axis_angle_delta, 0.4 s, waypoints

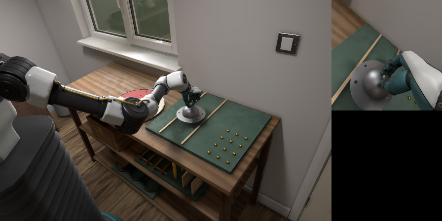R 406 -674 129, 0 0 -100, 78 -63 0, 9, tips 14 33 124, 24 55 125, 6 58 125, -10 43 56, -22 42 51. Base. Camera -532 -626 814, 79 7 -60, 0 -99 -11

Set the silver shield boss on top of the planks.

position: 8.0 12.6 0.1; rotation: -0.04 -0.88 0.48 0.1; gripper: 0.0; thumb: 0.1 1.3 -0.4; index: -0.2 -0.6 -0.2; middle: 0.0 -0.8 -0.3; ring: 0.0 -0.1 0.0; little: 0.0 0.0 0.0
base: 0.0 0.0 0.0
